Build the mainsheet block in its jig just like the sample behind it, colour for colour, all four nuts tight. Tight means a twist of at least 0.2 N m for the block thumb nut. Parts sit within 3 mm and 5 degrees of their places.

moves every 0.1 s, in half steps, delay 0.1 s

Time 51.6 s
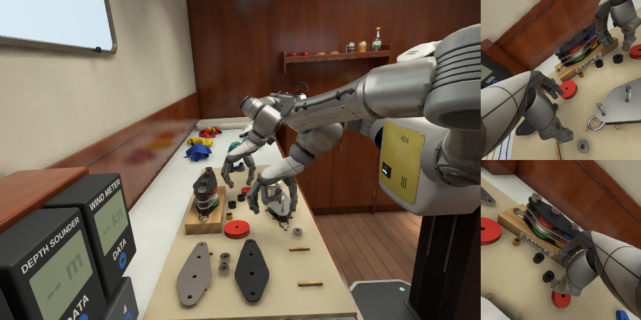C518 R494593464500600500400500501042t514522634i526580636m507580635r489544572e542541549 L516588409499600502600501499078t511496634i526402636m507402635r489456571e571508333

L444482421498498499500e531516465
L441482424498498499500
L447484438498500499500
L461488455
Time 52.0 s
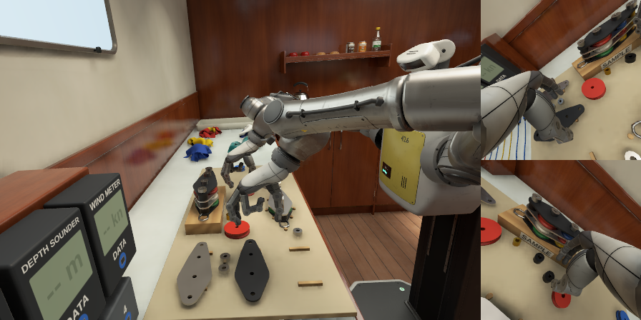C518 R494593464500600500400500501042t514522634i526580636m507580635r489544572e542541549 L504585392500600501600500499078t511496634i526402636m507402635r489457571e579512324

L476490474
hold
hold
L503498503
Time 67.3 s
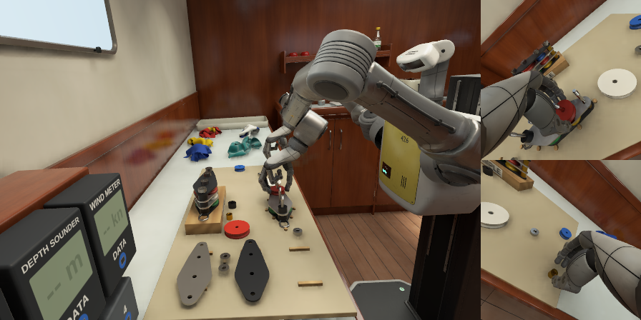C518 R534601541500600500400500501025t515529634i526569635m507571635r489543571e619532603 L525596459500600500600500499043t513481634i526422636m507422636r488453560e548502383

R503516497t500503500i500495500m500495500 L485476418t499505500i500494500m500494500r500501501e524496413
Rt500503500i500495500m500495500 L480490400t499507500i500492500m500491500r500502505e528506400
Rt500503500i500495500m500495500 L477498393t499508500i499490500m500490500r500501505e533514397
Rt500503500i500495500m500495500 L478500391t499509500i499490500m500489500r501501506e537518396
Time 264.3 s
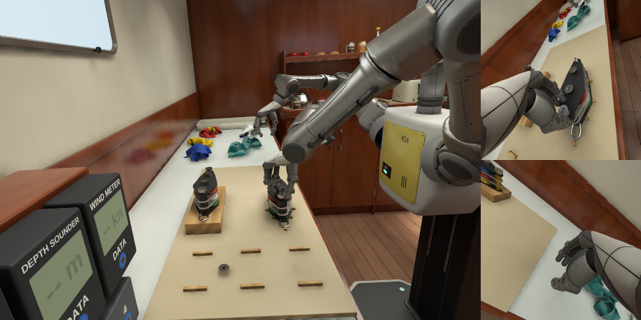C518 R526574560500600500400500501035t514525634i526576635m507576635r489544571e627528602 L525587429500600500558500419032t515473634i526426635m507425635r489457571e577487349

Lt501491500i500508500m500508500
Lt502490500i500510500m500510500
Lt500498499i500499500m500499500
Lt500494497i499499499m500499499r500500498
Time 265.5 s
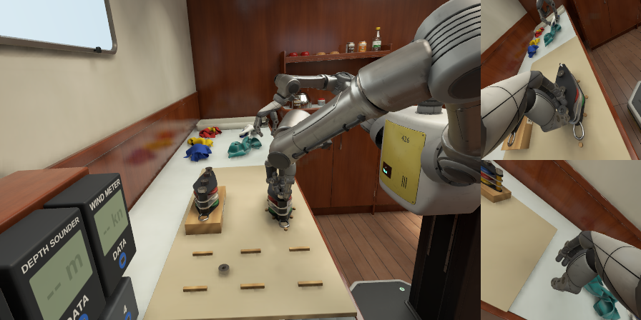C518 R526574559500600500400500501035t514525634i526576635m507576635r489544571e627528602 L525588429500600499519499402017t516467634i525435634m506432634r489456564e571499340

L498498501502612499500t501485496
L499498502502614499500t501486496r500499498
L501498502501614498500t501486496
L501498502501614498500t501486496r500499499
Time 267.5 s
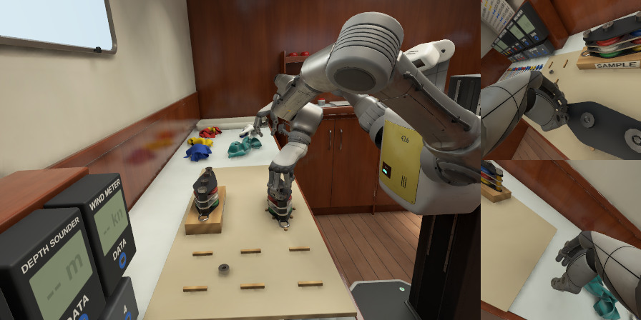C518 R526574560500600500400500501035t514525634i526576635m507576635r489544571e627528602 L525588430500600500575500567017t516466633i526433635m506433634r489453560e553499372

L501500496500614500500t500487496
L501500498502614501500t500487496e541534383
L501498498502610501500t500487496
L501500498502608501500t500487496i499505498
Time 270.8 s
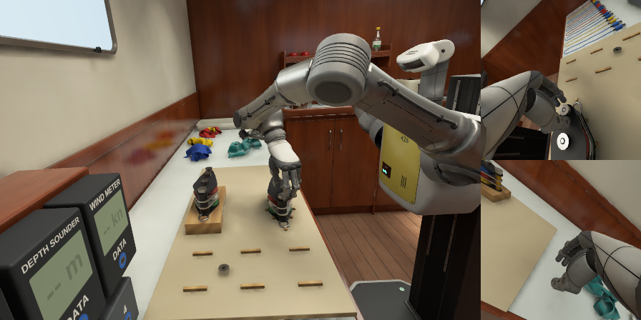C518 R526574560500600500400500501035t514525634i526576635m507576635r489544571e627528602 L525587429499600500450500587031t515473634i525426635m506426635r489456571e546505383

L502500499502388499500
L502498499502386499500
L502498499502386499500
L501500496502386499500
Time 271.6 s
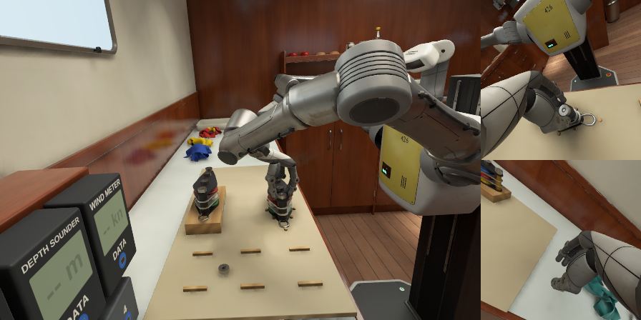C518 R526574560500600500400500501035t514525634i526576635m507576635r489544571e627528602 L525588430500600498419499442031t515473634i525426635m506426635r489456571e552509356

L501496496504386501500e564482425
L501496496504386501500e561486435
L501498496504386501500e558480453
L502498499501388502500e555444498
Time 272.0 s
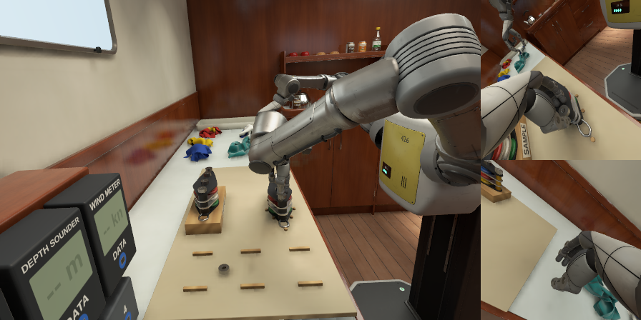C518 R526574560500600500400500501035t514525634i526576635m507576635r489544571e627528602 L525588429501600498489498401031t515473634i525426635m506426635r489456571e565504342

L503498503501392502500
L503494503503430503500
L501494498501472502500
hold
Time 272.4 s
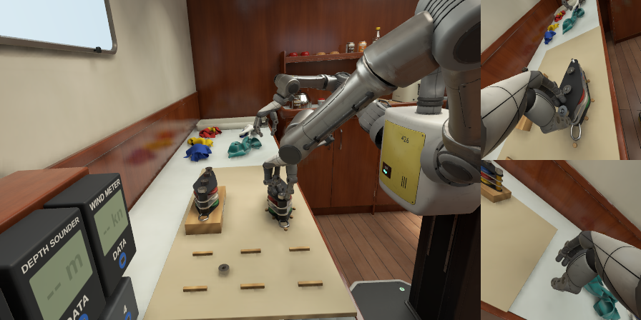C518 R527574560500600500400500501035t514525634i526576635m507576635r489544571e627528602 L525587430501600500556500417031t515473634i525426635m506426635r489456571e576488348

hold
hold
hold
Lt501497500i500503500m500503500
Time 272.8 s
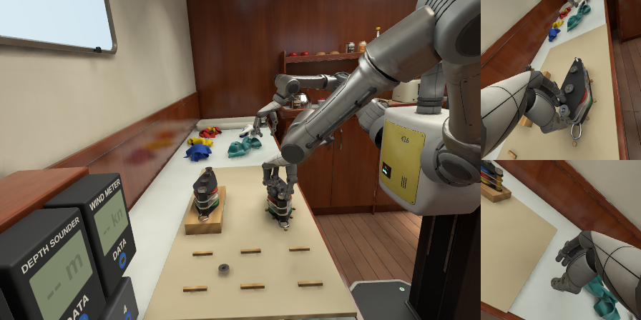C518 R526574559500600500400500501035t514525634i526576635m507576635r489544571e627528602 L524588429501600500558500419031t515473634i525426635m506426635r489456571e577487349

L502500499t501493500i500506500m500506500
Lt502490500i500509500m500509500
L502500499t500499500i500499500m501500500
Lt500495498i500499499m500499499r500500499
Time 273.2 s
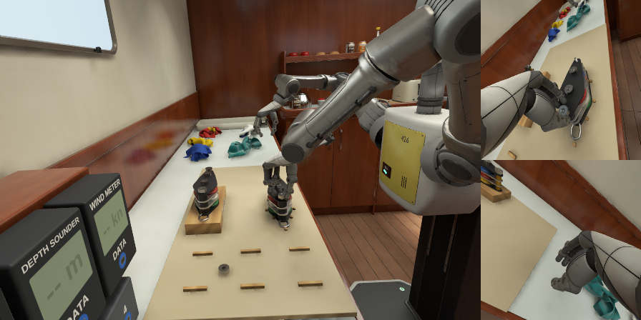C518 R526574560500600500400500501035t514525634i526576635m507576635r489544571e627528602 L525588429501600500558500419022t515469635i525432635m506431635r489456571e577487349

Lt501490496i499501498m500501498r500500497
Lt501485495i499505498m500505497r500500497
Lt501486496m500504498r500500497
Lt501486496i500504500m500504499r500500497
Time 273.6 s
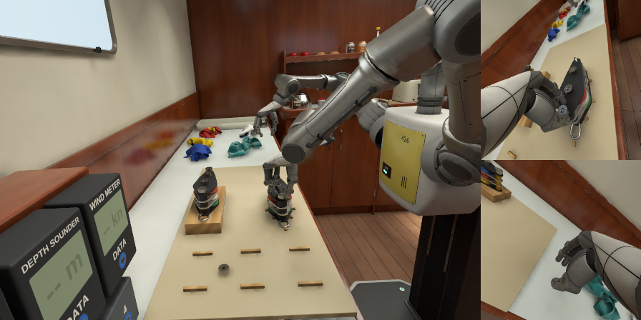C518 R526574560500600500400500501035t514525634i526576635m507576635r489544571e627528602 L525588429501600500558499418019t516468634i525433634m507433634r489456569e577487349

L502498501501508502500t501486496r500500497
L501498502500546500500t501486496r500500497
L502498501500588500500t501486496r500499497
L499498498502608501500t501485496i500501499r500499497
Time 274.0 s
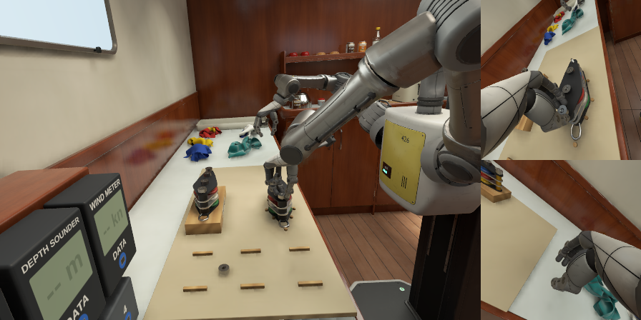C518 R527574560500600500400500501035t514525634i526576635m507576635r489544571e627528602 L525588430500600499546499411018t516468634i525435634m507433634r489456565e574493344

L496498499502612499500t501485496r500499497e432594490
L498498501502612499500t501486496
L499498504502612499500t501487496i499503499r500499498
L501498504501614498500t501487496
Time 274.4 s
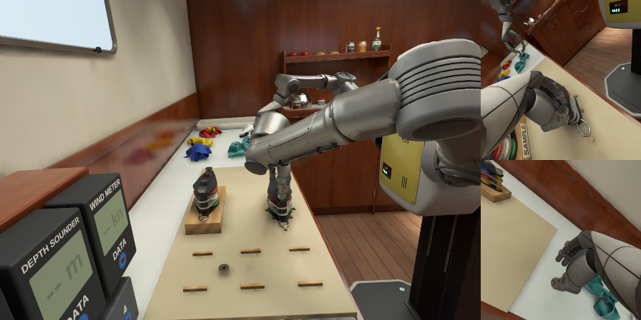C518 R526574559500600500400500501035t514525634i526576635m507576635r489544571e627528602 L525588429500600499467499405018t516467634i525434634m507432634r489455562e561513340

L501498504501614498500t501487496r500499499e432522588
L501498504500614500500t501487496
L503498505498614499500t501487496
L503498505498614499500t501487496m500505498
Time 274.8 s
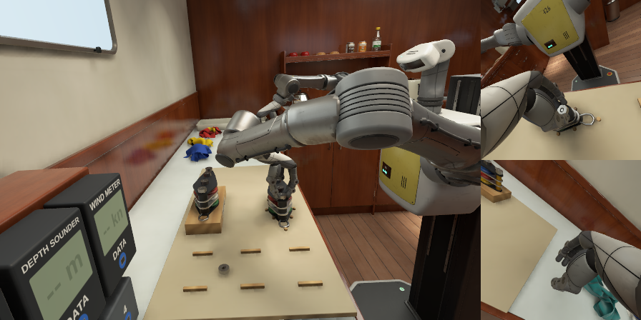C518 R526574559500600500400500501035t514525634i526576635m507576635r489544571e627528602 L525588429500600501408500461018t516467633i525434634m507432634r489454560e548519355

L505498506498612499500t501487496e472496588
L505498504498612501500t501487497
L505498504498614501500t501487497e499460579
L505498504498614501500t501488497m499506498e515434575
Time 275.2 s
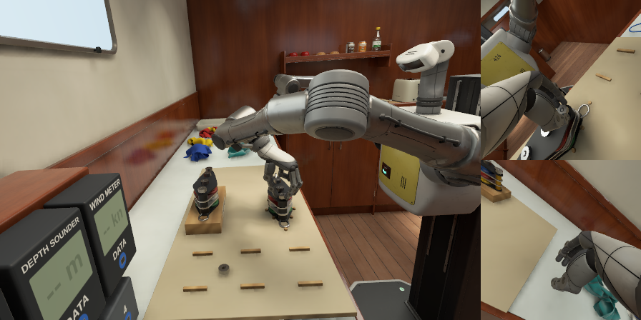C518 R526574560500600500400500501035t514525634i526576635m507576635r489544571e627528602 L525588429500600501409500541018t516466633i525434634m507432634r489454560e542518371

L506498502498612501500t501488497e529424565
L506498500498612499500t501489497e528440540
L505498497498614499500t501489497i499505499
L503498497499614502500t501489497e522470490
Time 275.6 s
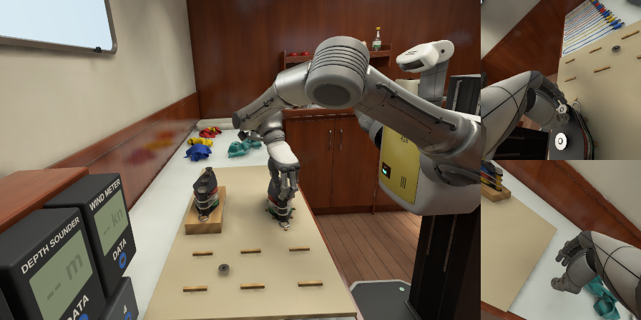C518 R526574560500600500400500501035t514525634i526576635m507576635r489544571e627528602 L525588429500600500470500595018t516466634i525433634m506431634r489454560e546505383

L503498497499612502500t501489497
L505498497499614502500t501488497
L503500497500614500500t501488496
L501500496500612500500t501488496
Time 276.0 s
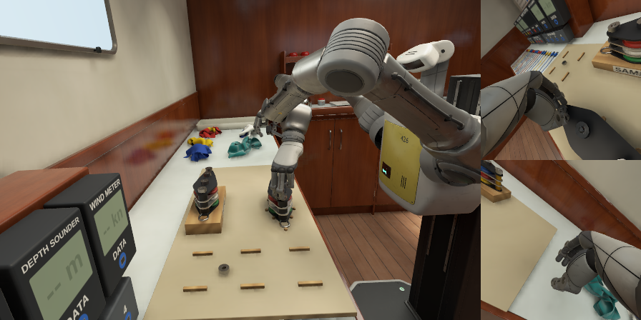C518 R526574560500600500400500501035t514525634i526576635m507576635r489544571e627528602 L525588430500600500551500586017t516466634i525434634m506432634r489454560e551499376

L501498496500612500500t501488496i500503499
L501498496500612500500t501487496
L501500496501612502500t501487496e542534381
L501500496504612501500t501487496
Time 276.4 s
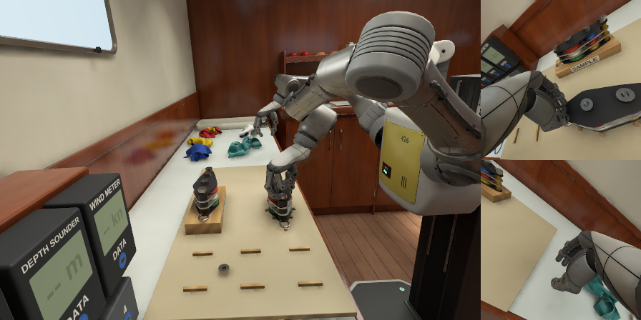C518 R526574560500600500400500501035t514525634i526576635m507576635r489544571e627528602 L525588430501600499598499521017t516467634i525435634m506432634r489454560e558502356

L501500496502610501500t501487496m500505498
L499500496502600501500t501487496e533554416
L499498498504592499500t500488497i499502499
L497498497504574499500t500488497
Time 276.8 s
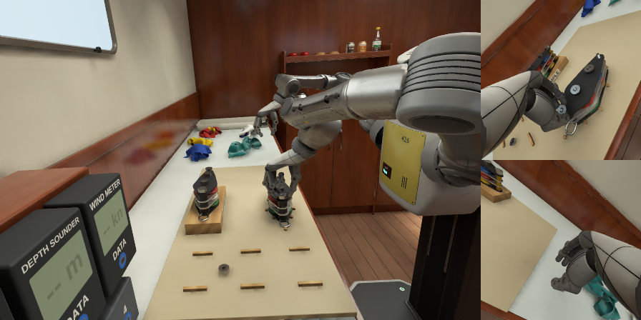C518 R526574559500600500400500501035t514525634i526576635m507576635r489544571e627528602 L526588430500600498584499445017t516466633i525435634m506432634r489454560e566511336

L497498497504540501500t500488497
L496498499504512501500t501487496
Lt501486496i499504499m500506498
Lt501486496
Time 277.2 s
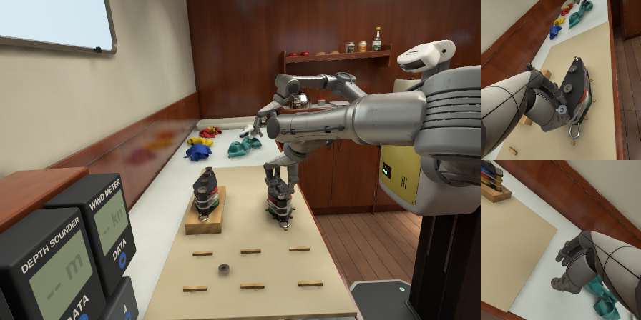C518 R526574559500600500400500501035t514525634i526576635m507576635r489544571e627528602 L525588429500600499560499420017t516467634i525435634m506432634r489454560e567519330

Lt500491498i500502500m500504499
L499496498t500499500i501500500m500501500
Lt500501500i500499500m500499500
L499496498i500499500
L499496498500488500500i499498500m500499500
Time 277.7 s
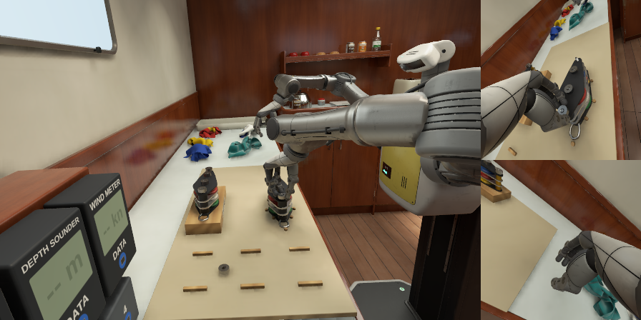C518 R526574560500600500400500501035t514525634i526576635m507576635r489544571e627528602 L525588430500600500560500420020t515469634i525434634m506432634r489454560e567519329

L502498499500454500500t500500499i500498500m500498500
L504498499500422500500t500501500i500497500m500497500
L502498501499404502500t500502500
L500496500498394501500r500500501
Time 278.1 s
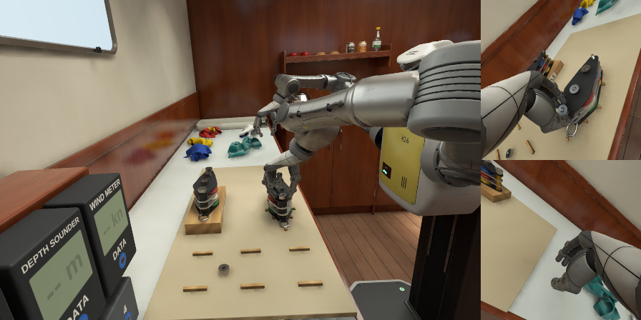C518 R526574560500600500400500501035t514525634i526576635m507576635r489544571e627528602 L525588429501600501587499450024t515470634i525431634m506430634r489454560e567512334

L500496500498388501500i500498500m500498500r500502505
L501498498498386501500t500501500i500497501m500498501r500503507
L501498498496386501500t500501500i500497501m500498501r500502507e452468626
L503498497496386501500r500500506
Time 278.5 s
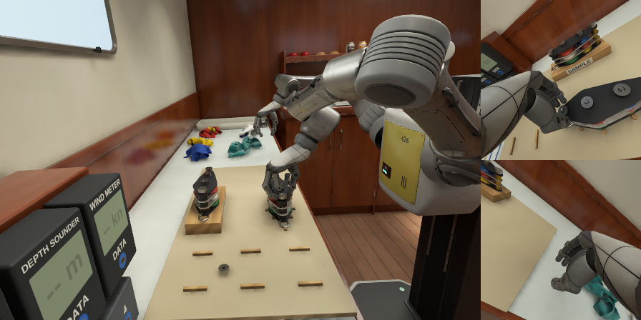C518 R526574560500600500400500501035t514525634i526576635m507576635r489544571e627528602 L525588429501600502595499530028t515472634i525428635m506427635r489457566e558503353

L504498499496388501500i500499500r500500504
L504500499496388499500e466510588
L503500497498388499500m501499500
L503500497498388499500i500499500e475522555
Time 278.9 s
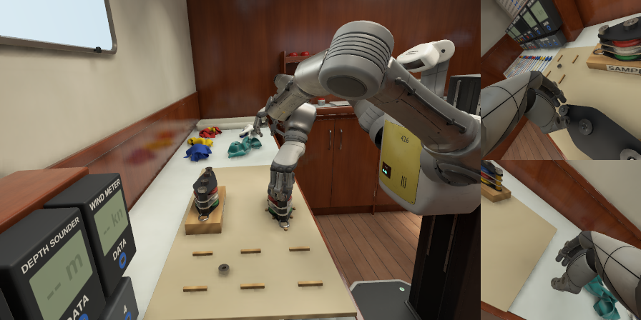C518 R526574560500600500400500501035t514525634i526576635m507576635r489544571e627528602 L525587429500600501542499591029t515472634i525427635m506427635r489457571e551501374

L503502497499388498500e485508550
L502500499499386498500
L502498499500386500500e485522510
L502500499500388500500t500501500
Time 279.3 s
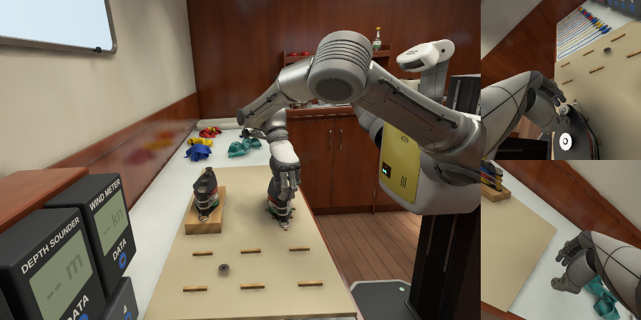C518 R526574560500600500400500501035t514525634i526576635m507576635r489544571e627528602 L525587429500600500461500592030t515472634i525426635m507426635r489457571e547504383

L502500499501388498500
L502500499502388499500
L501500496502388499500
L502498499502386499500
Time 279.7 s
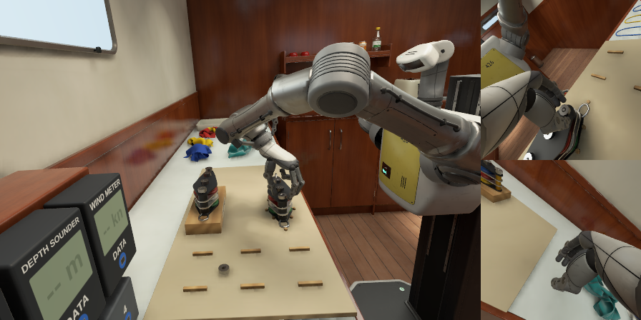C518 R526574560500600500400500501035t514525634i526576635m507576635r489544571e627528602 L525588429499600499406500534031t515473634i525426635m507426635r489457571e545509377

L502498499502386499500
L502498499502388501500e533496416
L501498496504386501500
L501498498504386501500e554484416
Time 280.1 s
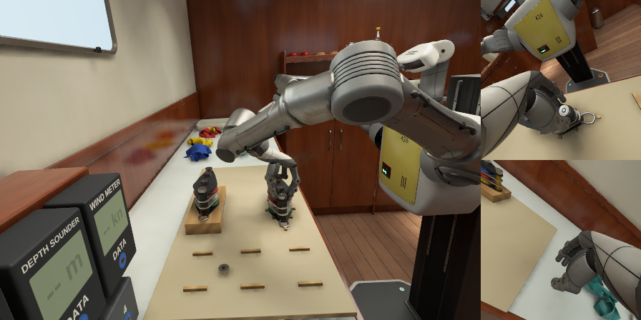C518 R526574560500600500400500501035t514525634i526576635m507576635r489544571e627528602 L525588430500600498412499453031t515473634i525426635m507426635r489457571e550509361

L501498498504386499500
L502498499504388501500e560488424
L503496497504386501500e562486433
L501496496504386501500e560476451
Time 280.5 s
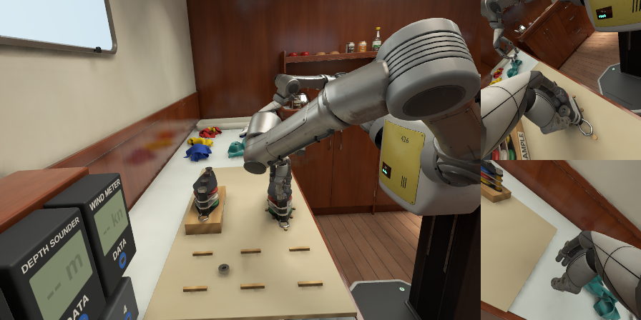C518 R526574560500600500400500501035t514525634i526576635m507576635r489544571e627528602 L525588430500600498476498403031t515473634i525426635m507426635r489457571e562505345

L502498499501388502500e556446494
L501498502501390502500
L501494502503426503500
L502494499501468502500
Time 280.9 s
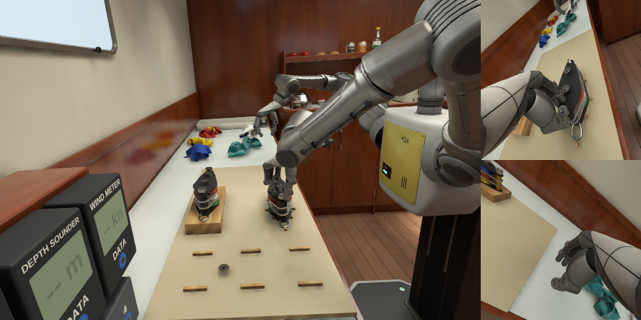C518 R526574559500600500400500501035t514525634i526576635m507576635r489544571e627528602 L525588430501600500552499415031t515473634i525426635m507426635r489457571e574493345

hold
hold
hold
hold
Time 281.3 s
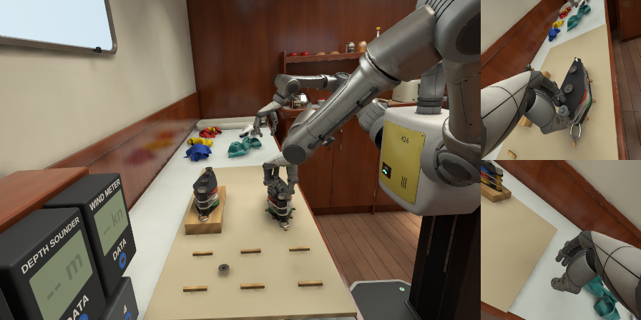C518 R526574559500600500400500501035t514525634i526576635m507576635r489544571e627528602 L525588429501600500558500419031t515473634i525426635m507426635r489457571e577487349

Lt500498500i500502500m500503500
L501500498t501495500i500505500m500506500
Lt501492500i500508500m500509500
Lt501493501i500510500m500505500
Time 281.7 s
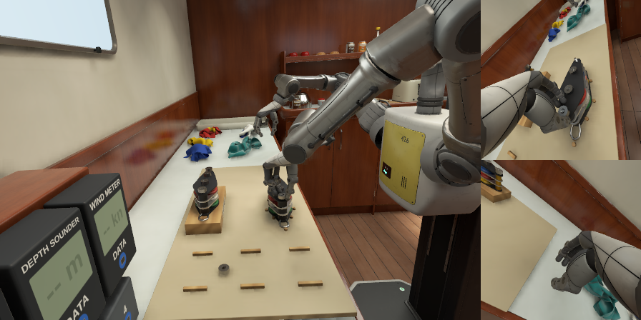C518 R526574560500600500400500501035t514525634i526576635m507576635r489544571e627528602 L525588430500600500558500419025t515471634i525429635m507430635r489457571e577487350

Lt500502500i500504500m500505500
Lt500499500i500502500m499501500
Lt501492498i500501499m499504499r500500499
Lt502484496i499504498m499505497r500500497
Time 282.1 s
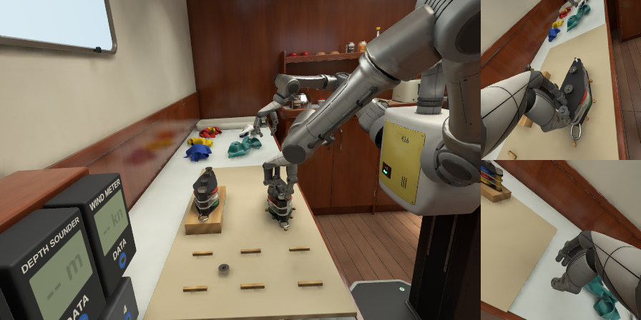C518 R526574560500600500400500501035t514525634i526576635m507576635r489544571e627528602 L525588430500600500558500419021t515471635i525435635m507434636r489457571e577487350

Lt502481495i499506498m500507497
L502500499500508500500t502482495r500500497
L504500501500546500500t501483495i499507498r500500497
L502498501500588500500t501483495r500500497
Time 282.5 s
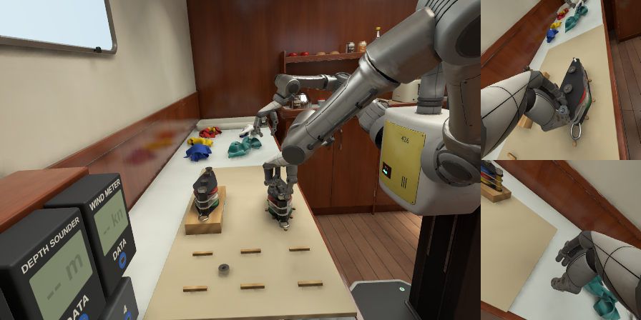C518 R526574560500600500400500501035t514525634i526576635m507576635r489544571e627528602 L525588430500600499553499415017t515469634i525436635m507435635r489457568e576488349

L499498496502608501500t501483495i499504499r500500497
L501498498502612499500t501483495r500499497
L500498500502612499500t501484495i499506498r500499497
L500498500502612499500t501484496m500508497r500499497
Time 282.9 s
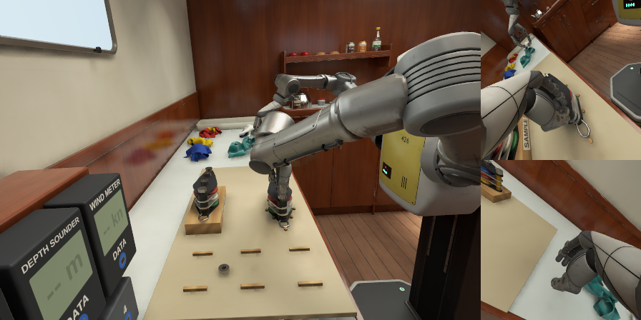C518 R526574559500600500400500501035t514525634i526576635m507576635r489544571e627528602 L525588429499600499477499403017t516468634i525435635m507434635r489456564e564510338

L502498501501612498500t501484496r500499498
L501498502501612498500t501484496e433524586
L501498502498612499500t501484495r500498499
L502498501498614499500t501484495
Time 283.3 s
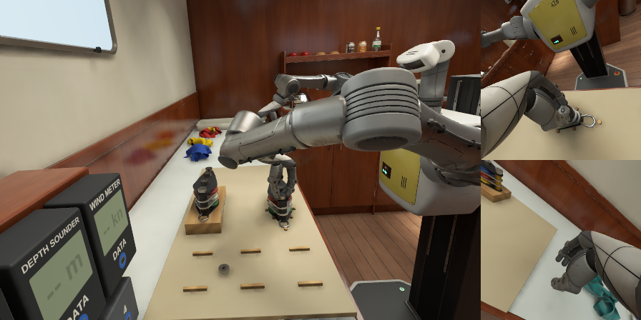C518 R526574559500600500400500501035t514525634i526576635m507576635r489544571e627528602 L525588429500600501413500451017t516467634i526435635m507434635r489455561e550519350

L502498501498612499500t501484496e460504592
L504498501498612499500t501485496
L504498501498614501500t500485495e480488580
L502498501498614501500t501484495e498460579
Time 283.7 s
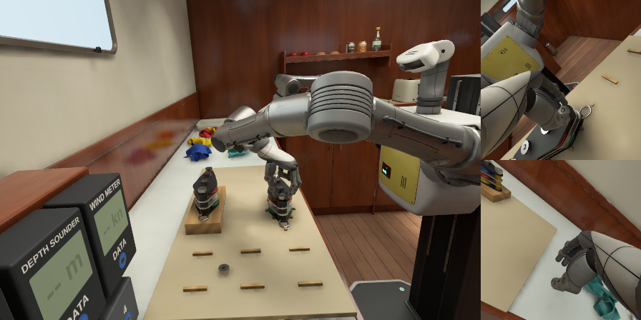C518 R526574560500600500400500501035t514525634i526576635m507576635r489544571e627528602 L525588429500600501405500531017t516467634i526435635m507434635r489453560e542519367

L504498501498614501500t500485495e515434577
L504498501498612501500t500485496e528424567
L502498501498612501500t500485496e529438544
L502498499498614501500t500486495
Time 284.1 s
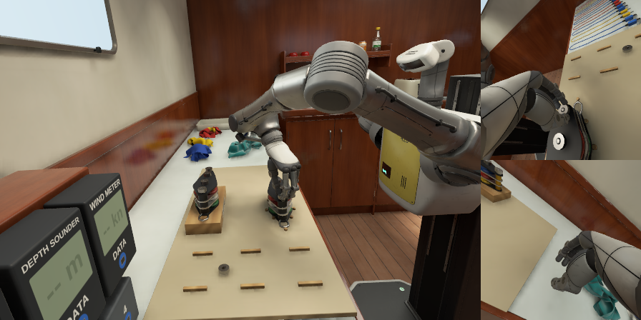C518 R526574560500600500400500501035t514525634i526576635m507576635r489544571e627528602 L525588429500600501459500591017t516467634i526434635m507434636r489453560e545508381

L502498499500614500500t500486495m499509496
L502498499500612500500t500486496e523474473
L502498499499612502500t500486496
L502498499499612502500t500485496
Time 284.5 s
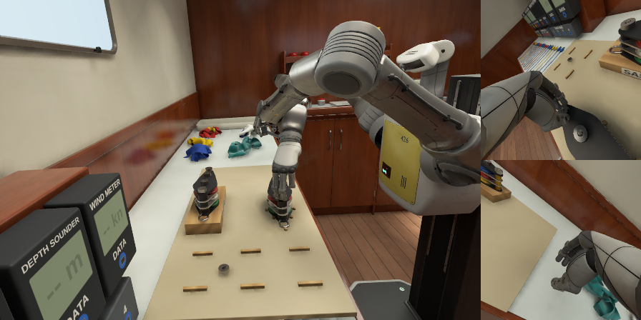C518 R526574560500600500400500501035t514525634i526576635m507576635r489544571e627528602 L525588429501600500540500592017t516467634i526435635m507434635r489453560e550500379

L502498499500614500500t500485496
L502498499502614501500t500485496
L502498499502612501500t500485496
L502498499502612501500t500485496
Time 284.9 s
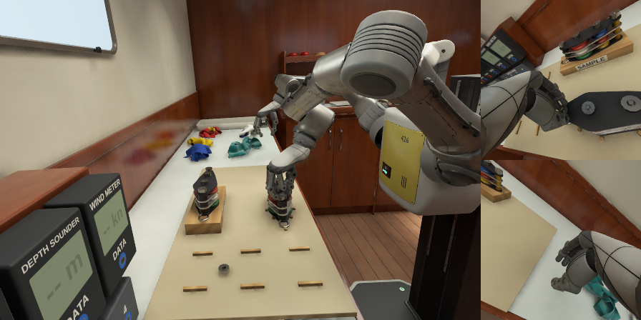C518 R526574560500600500400500501035t514525634i526576635m507576635r489544571e627528602 L525588429501600500595499532017t516467634i526435635m507434635r489453560e556500362

L502498499502612501500t500485496e545546384
L502498499502610501500t500485496
L504498499502604501500t500485496m500508497
L502498499504596499500t500485496
